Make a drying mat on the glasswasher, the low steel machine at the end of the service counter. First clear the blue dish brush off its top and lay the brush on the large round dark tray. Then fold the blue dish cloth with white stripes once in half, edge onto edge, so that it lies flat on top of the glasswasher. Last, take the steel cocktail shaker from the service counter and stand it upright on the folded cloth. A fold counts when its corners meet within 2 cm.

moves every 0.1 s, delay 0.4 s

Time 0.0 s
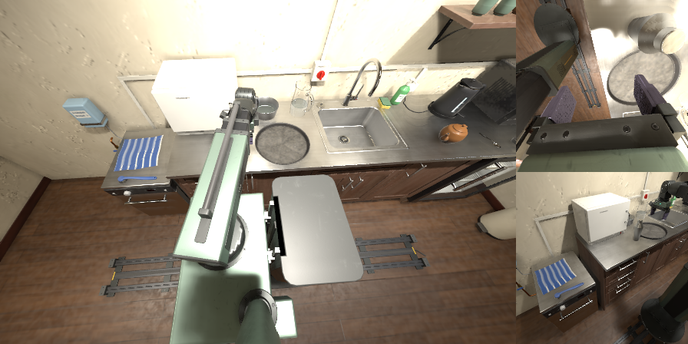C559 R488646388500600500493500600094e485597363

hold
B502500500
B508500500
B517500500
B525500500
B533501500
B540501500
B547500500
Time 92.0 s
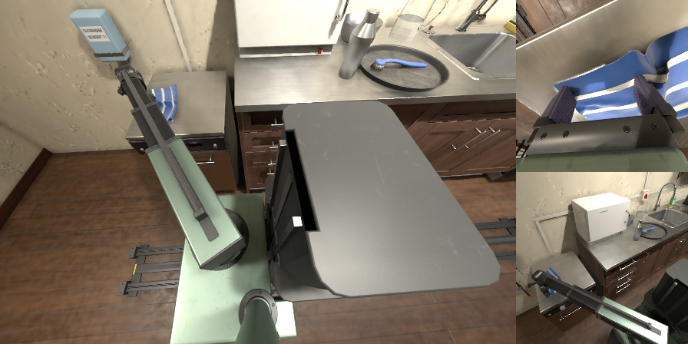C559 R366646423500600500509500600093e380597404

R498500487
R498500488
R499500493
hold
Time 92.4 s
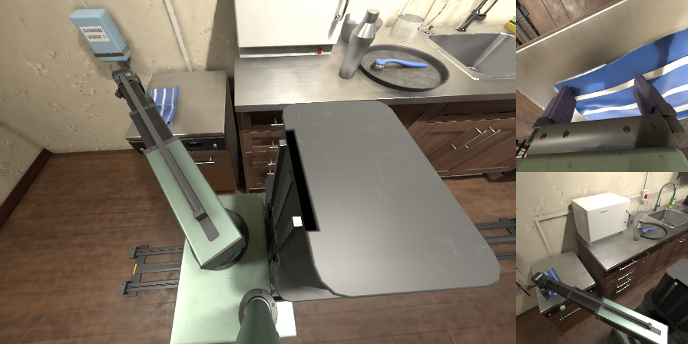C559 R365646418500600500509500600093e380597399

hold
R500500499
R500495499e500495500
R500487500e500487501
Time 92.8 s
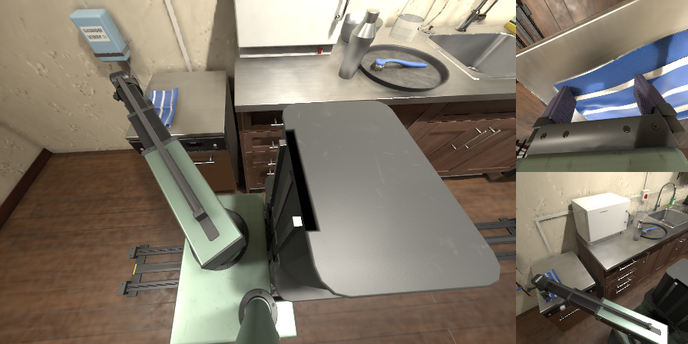C559 R365646414500600500509500600093e380597394

R500481500e500481501
R500481500e500481501
R500486500e500486500
hold
hold
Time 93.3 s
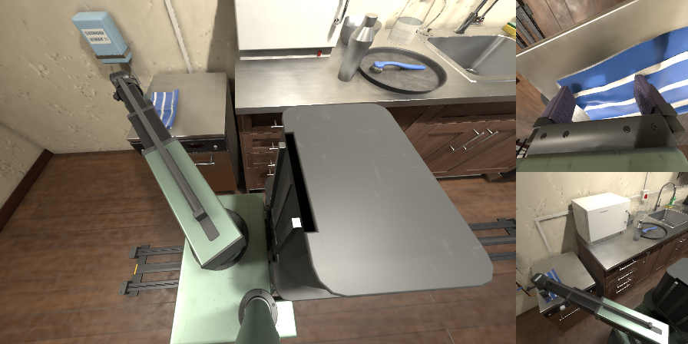C559 R365646414500600499509501600093e380598394

hold
hold
R507500497500512500460
R516500494500526500460
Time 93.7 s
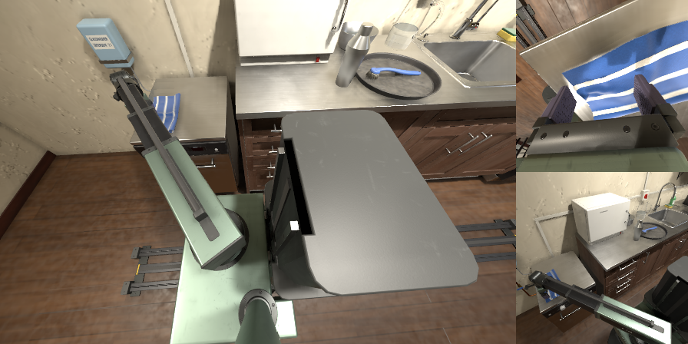C559 R365646414500600499509501600093e380597394

R522499492500534500460
R524500491500539500460
R525500490499541500463
R526500491499541500500
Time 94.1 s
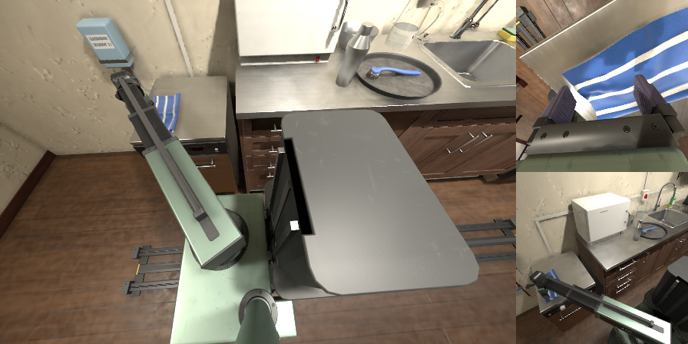C559 R367646413500600499522501598093e381597394

R526500492500541500500
R525500491500540500500
R522500492500535500500
R516500494500526500500
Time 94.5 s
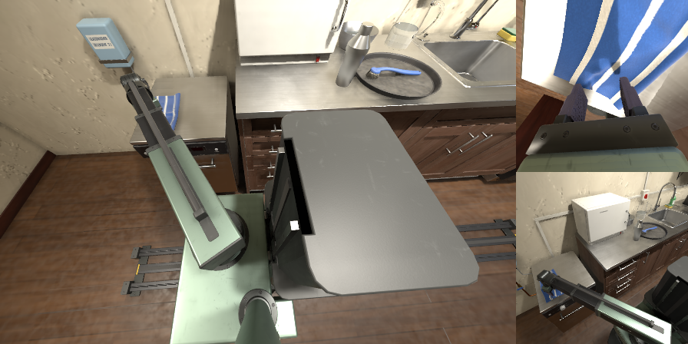C559 R378646409499600499573501568053e391597389

R508500497500514499500
hold
R500500500
hold
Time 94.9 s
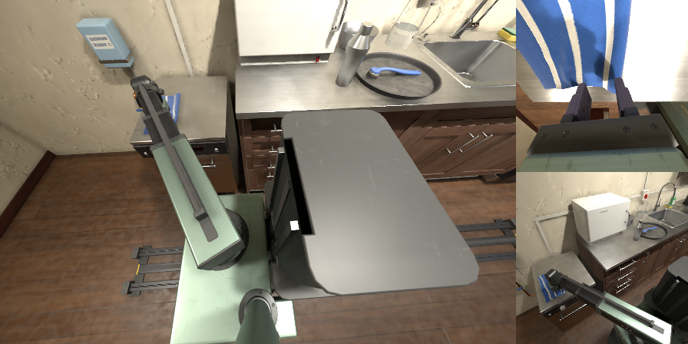C559 R389646405498600500599502514040e403597384

R501500500
R503500500
R505500500
R504500501
hold
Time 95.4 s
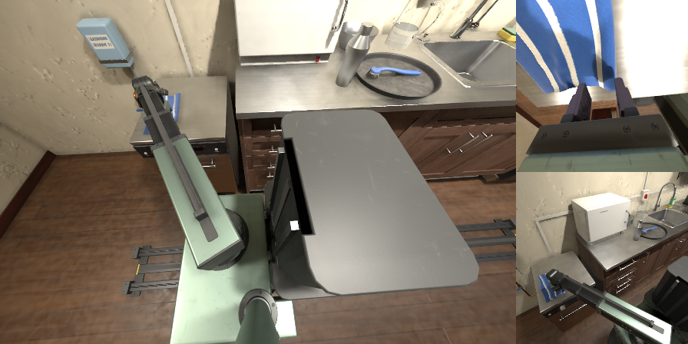C559 R390646405499600500599501511040e403597384

hold
hold
R500502500
R500508500e501508500
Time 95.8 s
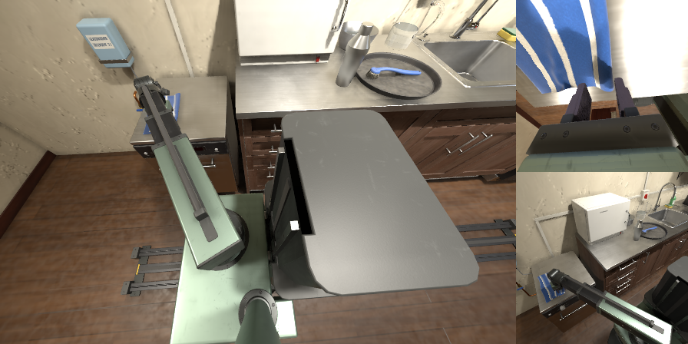C559 R391646405499600500599501511040e405597384

R500515500e501515500
R500518500e501518500
R500514500e501514500
hold
hold
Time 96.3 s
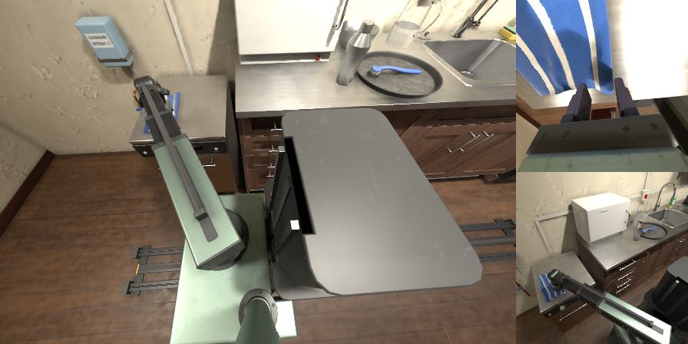C559 R391646405499600500599501511040e405596384

hold
hold
R500501500
R500503500
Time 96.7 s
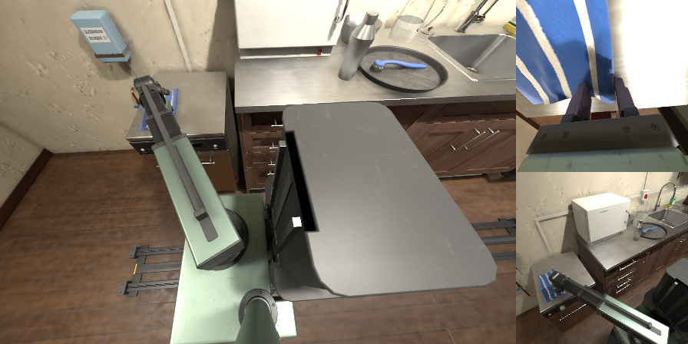C559 R391646405499600500599501511040e405597384

R500504500
R500503500
R500502500
hold
hold
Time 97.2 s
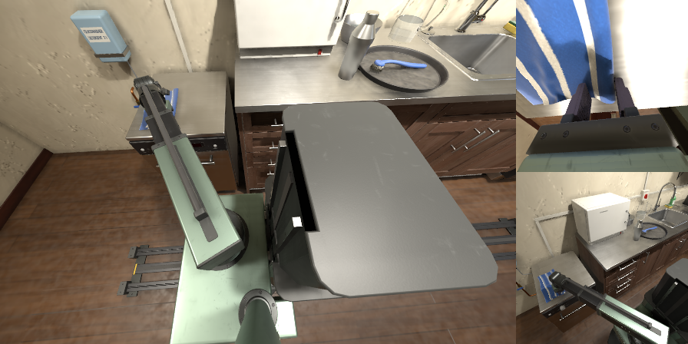C559 R391646405499600500599501511040e405597384

hold
hold
hold
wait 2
R500499500
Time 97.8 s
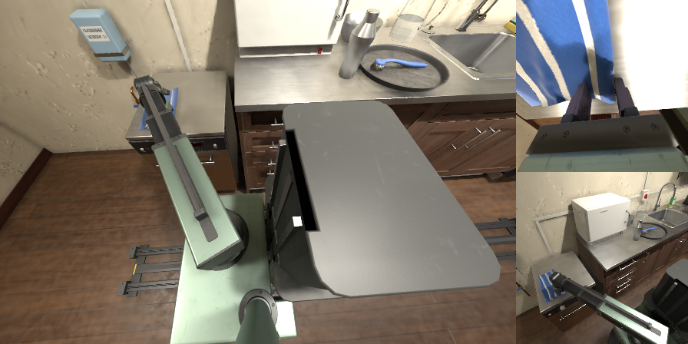C559 R391646405499600500599501511040e405597384

R500495500e500494500
R500488500e500488500
R500484500e500484500
R500486500e500486500
R500493500e500493500
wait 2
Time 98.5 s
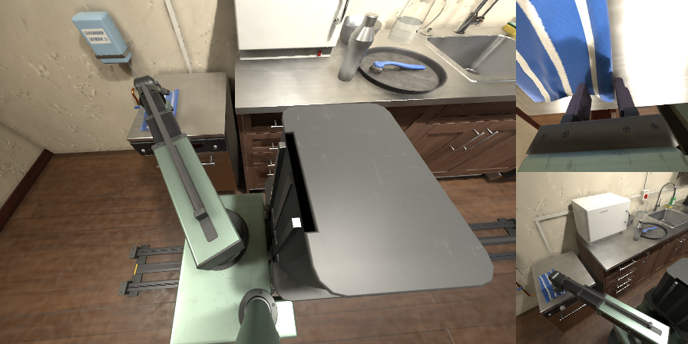C559 R391646405499600500599501511040e405598384

R500500500
hold
R498500500500500500486
R490500500500500499500
R480500500500500498500
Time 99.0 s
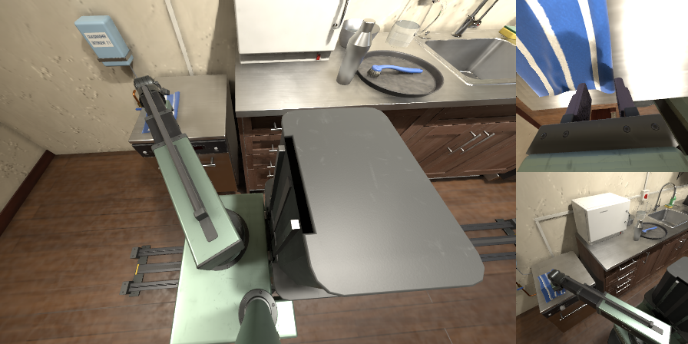C559 R391646405499600500599501511040e405597384

R472500500500500497500
R469500500500500497500
R472500499500500498500
R478500499500500498500
R488500500
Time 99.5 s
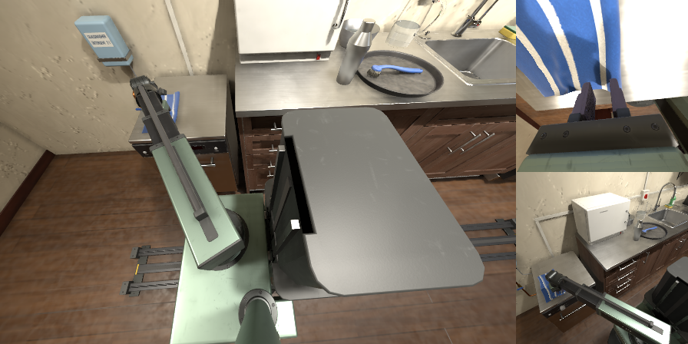C559 R385646405501600500599499511026e396597384

hold
R500500500
hold
hold
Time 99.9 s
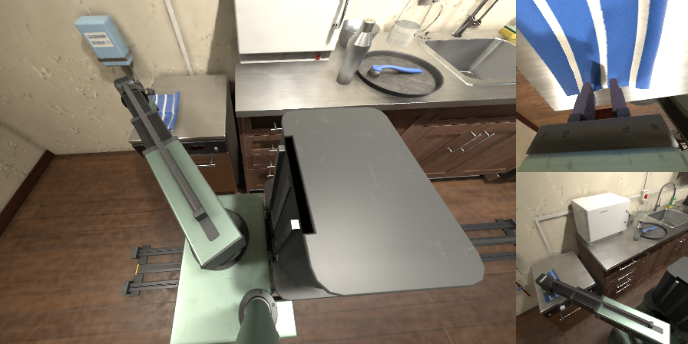C559 R375646405505600500599495511026e387597385

R500504500e500504499
R500511500e500511499
R500514500e500514499
R500510500e500510500
hold
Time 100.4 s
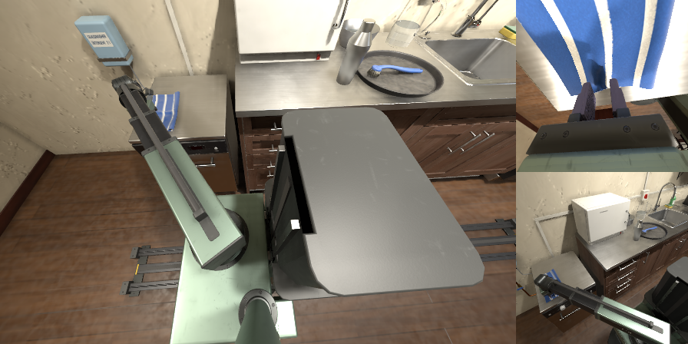C559 R374646405505600500599495511026e387597385

hold
hold
hold
hold
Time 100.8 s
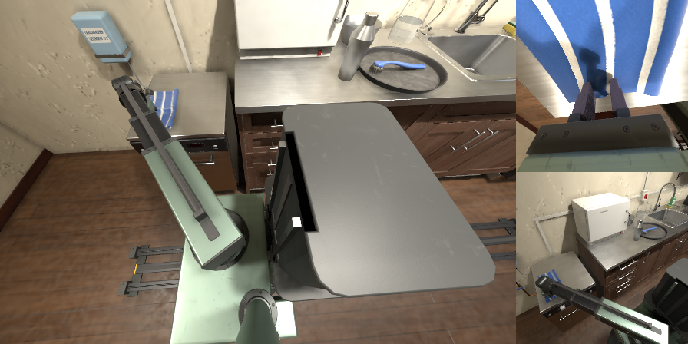C559 R374646405505600500599495511026e387597385

R500501500
R500502500
R500503500
R500503500
R500502500
R500501500
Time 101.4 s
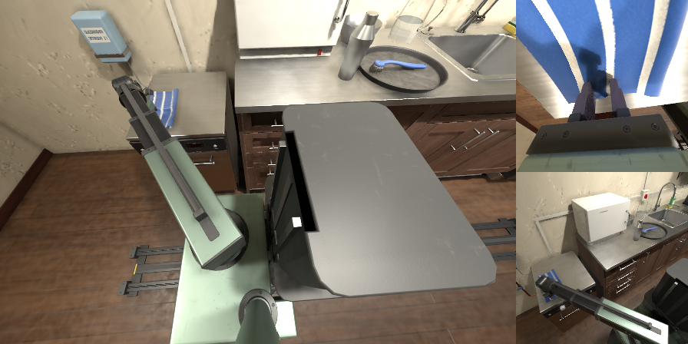C559 R374646405505600500599495511026e387597385

hold
hold
hold
hold
hold
